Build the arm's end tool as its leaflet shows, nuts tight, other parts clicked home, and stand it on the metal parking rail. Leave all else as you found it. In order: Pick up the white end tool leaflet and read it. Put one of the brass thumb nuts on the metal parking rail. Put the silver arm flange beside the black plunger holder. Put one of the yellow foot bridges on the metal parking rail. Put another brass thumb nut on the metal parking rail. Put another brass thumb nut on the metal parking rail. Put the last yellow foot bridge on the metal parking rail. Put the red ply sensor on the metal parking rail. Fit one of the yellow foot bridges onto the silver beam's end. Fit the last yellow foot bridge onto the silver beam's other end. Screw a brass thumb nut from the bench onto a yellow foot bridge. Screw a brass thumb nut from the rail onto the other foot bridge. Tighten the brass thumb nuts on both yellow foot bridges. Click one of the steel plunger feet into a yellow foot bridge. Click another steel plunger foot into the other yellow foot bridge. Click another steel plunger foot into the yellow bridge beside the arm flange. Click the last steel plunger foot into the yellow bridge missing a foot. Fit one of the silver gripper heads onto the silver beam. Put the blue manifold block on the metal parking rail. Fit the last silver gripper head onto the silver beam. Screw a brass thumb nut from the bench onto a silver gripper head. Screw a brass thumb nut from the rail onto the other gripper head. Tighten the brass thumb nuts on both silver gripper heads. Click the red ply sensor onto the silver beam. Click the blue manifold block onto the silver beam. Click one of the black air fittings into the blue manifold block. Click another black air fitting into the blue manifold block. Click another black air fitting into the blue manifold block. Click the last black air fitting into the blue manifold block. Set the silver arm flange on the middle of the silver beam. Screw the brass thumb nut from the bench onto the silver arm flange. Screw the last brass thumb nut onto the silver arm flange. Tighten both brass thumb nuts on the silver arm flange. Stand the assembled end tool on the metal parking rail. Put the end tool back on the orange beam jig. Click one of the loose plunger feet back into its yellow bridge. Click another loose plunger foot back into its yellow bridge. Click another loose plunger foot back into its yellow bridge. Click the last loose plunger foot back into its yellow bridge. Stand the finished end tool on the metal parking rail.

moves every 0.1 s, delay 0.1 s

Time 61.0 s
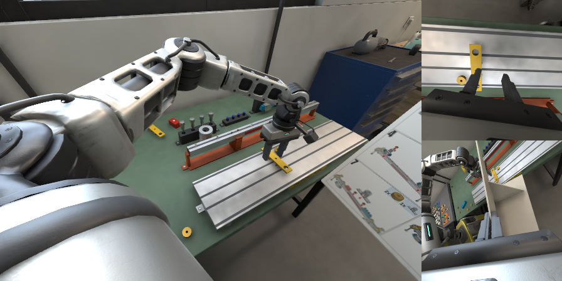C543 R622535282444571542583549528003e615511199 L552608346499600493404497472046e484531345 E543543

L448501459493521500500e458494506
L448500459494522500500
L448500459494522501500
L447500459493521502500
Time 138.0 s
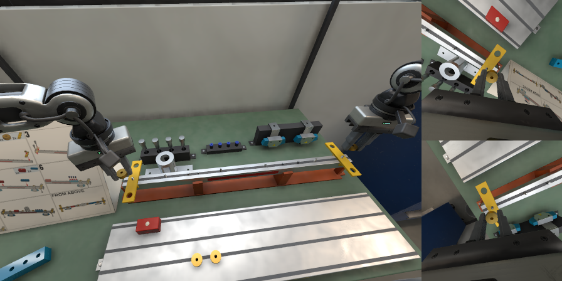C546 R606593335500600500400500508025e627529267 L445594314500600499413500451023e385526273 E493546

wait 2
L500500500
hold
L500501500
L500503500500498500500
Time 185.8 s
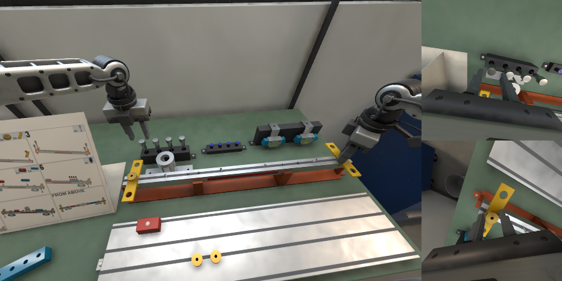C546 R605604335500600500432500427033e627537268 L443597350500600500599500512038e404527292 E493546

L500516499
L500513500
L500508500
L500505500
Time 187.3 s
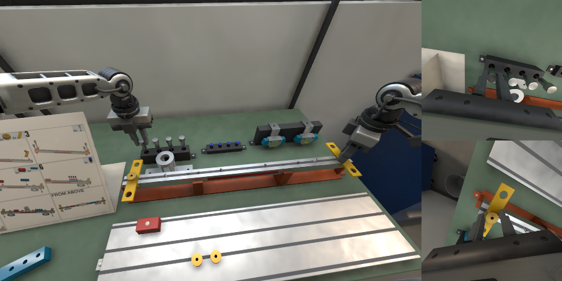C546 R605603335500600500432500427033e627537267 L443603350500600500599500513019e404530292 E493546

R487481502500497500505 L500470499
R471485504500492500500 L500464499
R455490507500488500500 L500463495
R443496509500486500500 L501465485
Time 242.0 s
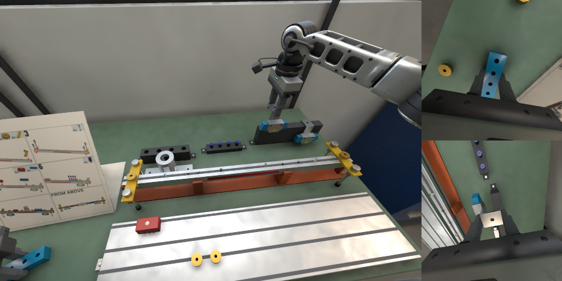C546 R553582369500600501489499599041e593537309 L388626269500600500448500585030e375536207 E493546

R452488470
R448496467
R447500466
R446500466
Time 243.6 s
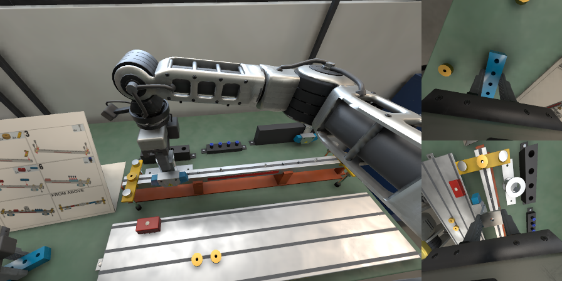C546 R473587318500600501488499599041e545538318 L388626269500600500448500585030e376536207 E493546

R499524500
R501521500
R501516500
R500510500
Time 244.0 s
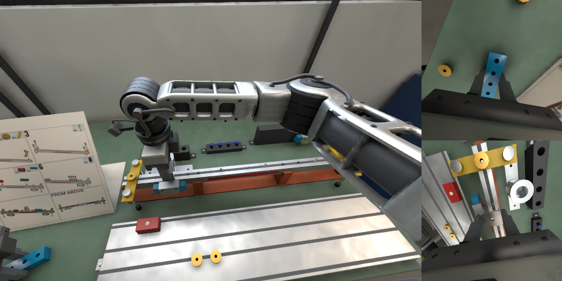C546 R472596317500600501488500599041e544544317 L388626269500600500448500585030e375536207 E493546

R500504500
hold
hold
hold
R498502501
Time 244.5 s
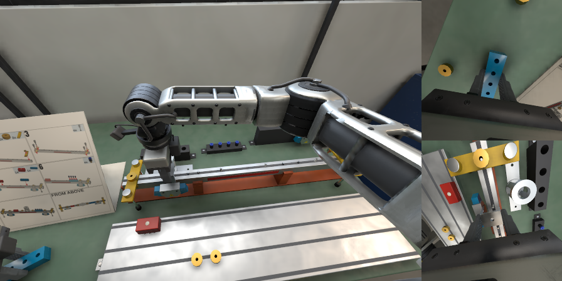C546 R472598317500600501488499599041e544545317 L388626269500600500448500585030e375536207 E493546

R495504501
R493507501
R492509502500501500500
R494508501
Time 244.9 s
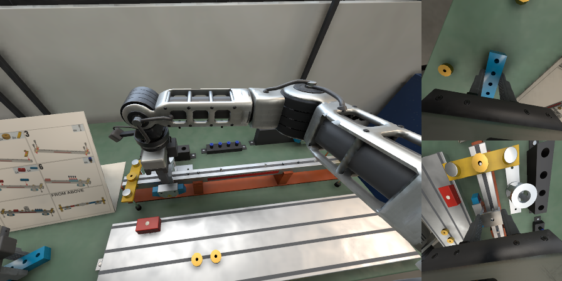C546 R470601318500600501488500599041e543546316 L388626269500600500448500585030e375536207 E493546

R497506501
R499505501
R500506500
R500508500
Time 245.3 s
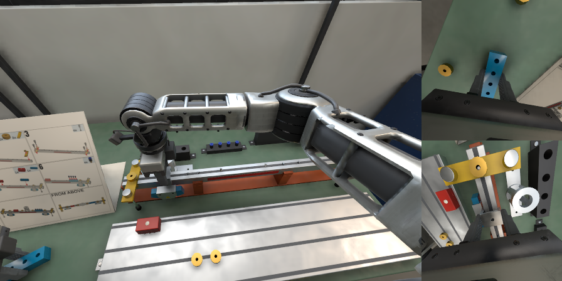C546 R469604318500600500488500599041e541547315 L388626269500600500448500585030e375536207 E493546

R500509500
R500507500
R500504500
hold
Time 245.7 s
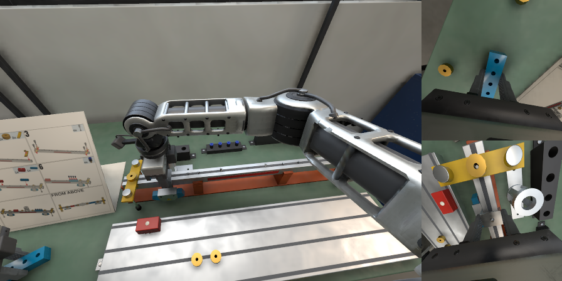C546 R469607318500600501488499599041e541549315 L388626269500600500448500585030e375536207 E493546

hold
R500501500500500500515
hold
hold
hold
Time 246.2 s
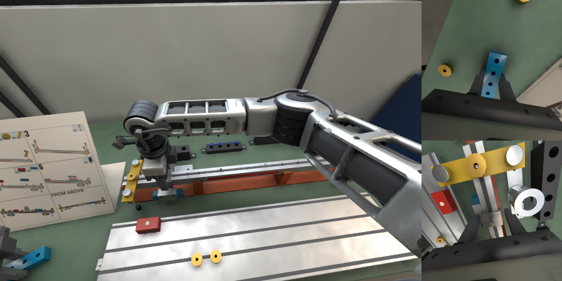C546 R469607318500600501488499599056e541549315 L388626269500600500448500585030e375536207 E493546

R500498500 L500497500
R500494500 L501493500
R501486500 L505482501500501500500
R503478501 L510469502500502500500
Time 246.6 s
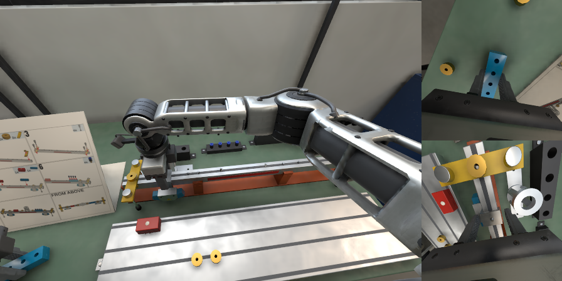C546 R469606318500600501488499599056e541549315 L389624269500600500448500585030e376536206 E493546

R510473504 L517459504500503500500
R520472510 L525453506500505500500
R533478516499500500506 L532457511500506500500
R545487522 L539468518500505500500
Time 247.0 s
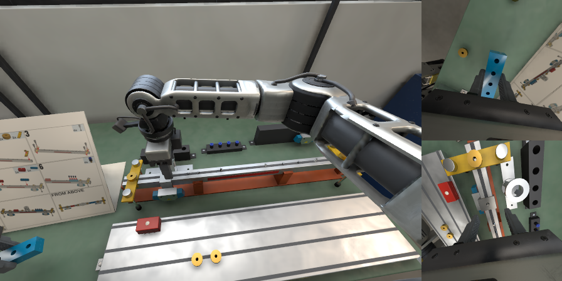C546 R475594321500600501488499599058e545543317 L397606271500600500453500588030e377535203 E493546

R553494525 L545482526500505500500
R556498527 L550493532500506500500
R557500527 L554498532500506500500
R557501527 L557499528500505499500
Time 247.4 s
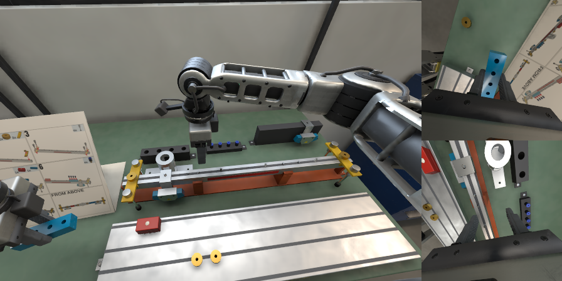C546 R497592332500600500488500599062e566541318 L417599282499600500461500592030e372534223 E493546

R557500527e525499495 L559500522500505499500e512491578
R557500527e540498486 L561500516500506499500e523491577
R558500527 L562499512500506500500e529492574
R558500527 L563499508500505500500e537498569
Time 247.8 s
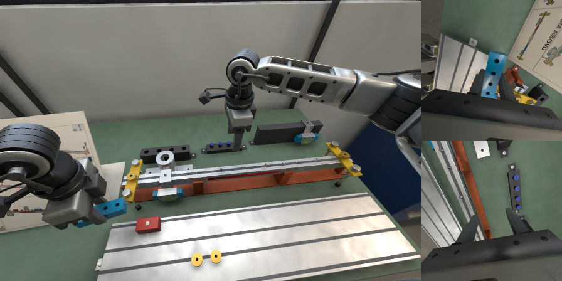C546 R522592343500600500488500599062e585540313 L442599291500600500468500595030e377530257 E493546

R556500527 L563500503500505500500e545499564
R556500527 L562500498500506499500e551500556
R557500527 L563500493501506499500
R557501526 L562501489500506499500
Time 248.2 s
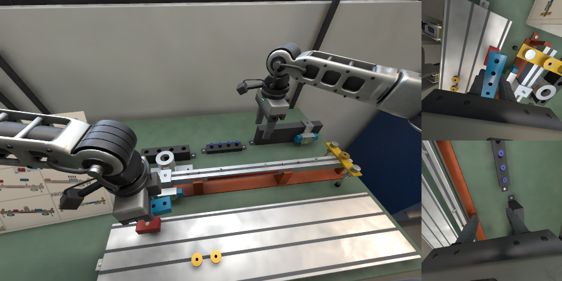C546 R546592355500600500488500599062e597539306 L469599292499600500476500597030e396529285 E493546

R557500527 L559506490500506499500
R557499527501499499500 L553515493500505499500
R557499527 L542526496500505500500
R556500527 L529535500500504500500
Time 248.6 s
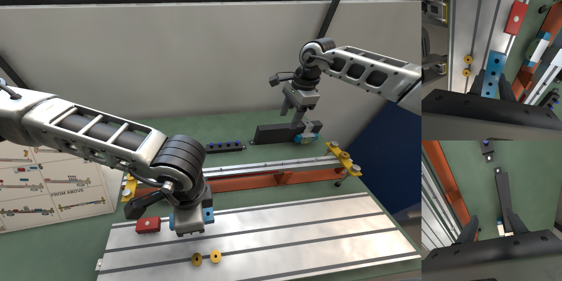C546 R571592367500600500488500599062e603538302 L493604288500600500484500599030e421534301 E493546

R553504526500500500500 L517536502500503499500
R547511523 L508529502501502499500
R535515518 L502518501
R522516511 L500510501
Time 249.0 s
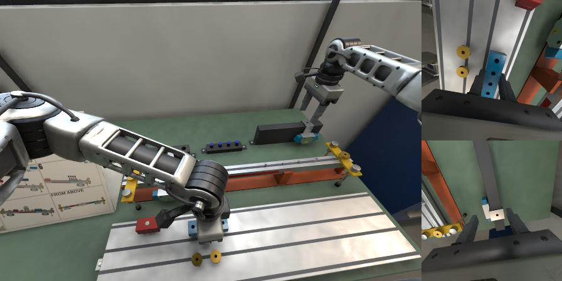C546 R593595377499600500488500599062e600538305 L500617288500600500488500599030e432543303 E493546

R511512506
L499501500
hold
hold
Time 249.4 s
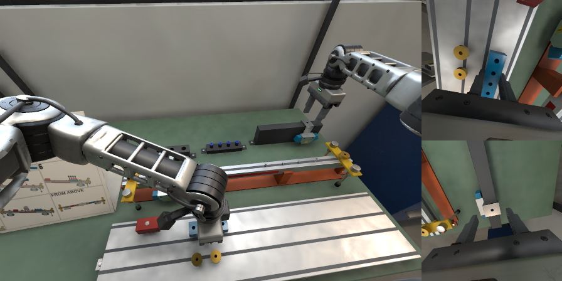C546 R597599379500600500488500599062e595540307 L500619288500600500488500599030e432544303 E493546

hold
L500501500500500500515
R500500500 L500501500500500500514
hold
hold
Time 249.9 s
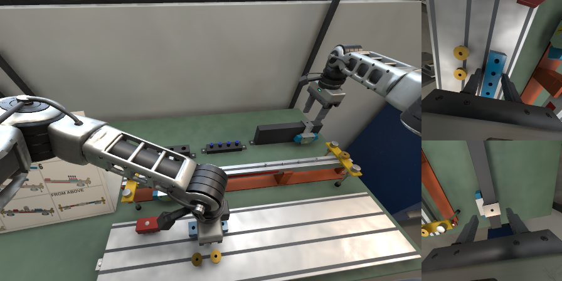C546 R597599379500600500488500599062e596540307 L500619288500600500488500599044e432544303 E493546

R500502500 L500498500
R500506500 L500494500
R499511500 L498487501500501500500
R498517500 L496480501500502500500e494485501
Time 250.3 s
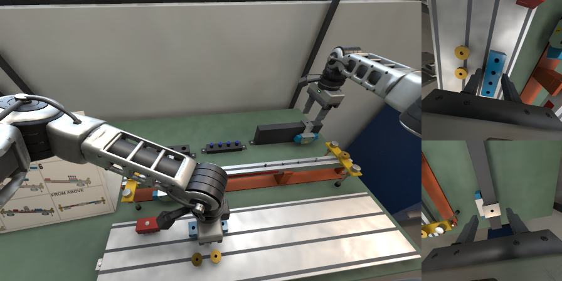C546 R597600379500600500488500599062e596540307 L500617288500600500488500599044e432544303 E493546

R499519500 L488474502500506499500e484478499
R499516500 L475471503500512499500
R499511500 L462472505500516499505
R499506500 L451474506499516498500
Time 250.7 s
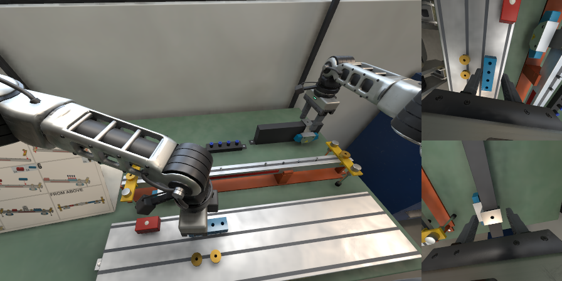C546 R596607379500600500488500599062e594543308 L492605289501600501500499600044e424535302 E493546

R500503500 L445478508499513498500
L442482508500508499497
R500500500500501500460 L440484509500504499500
R500500500500501500460 L440485509499502499500e448491445
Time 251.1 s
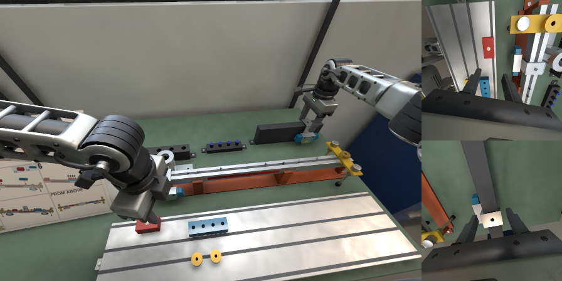C546 R597608379500600500488500599062e594544308 L469596293504600500517499599046e399528288 E493546

R500500500500500500460 L440487508
R500500500500500500490 L441489506499500500500
R500500500500500500490 L444496498500497499500
R500500500500500500490 L448507488500492499500
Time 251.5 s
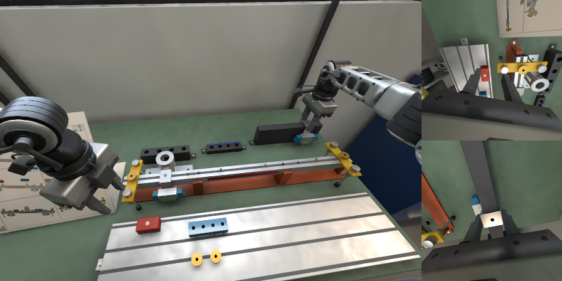C546 R596609379500600500488500599041e593544308 L443592295506600499517500598046e380527263 E493546

L451518478499487499500
L455525471499483499500
L458528465500482499500
L462528461500482499500e505510428
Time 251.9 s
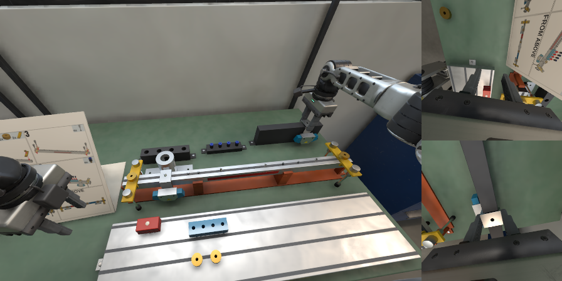C546 R597609379500600500488500599041e594544308 L423600285509600500497500600046e372532235 E493546

L467526457500484499500e513510428
L471525453500486499500e520505430
L475523451500488499500e526498434
L478522451500489500500e530494441
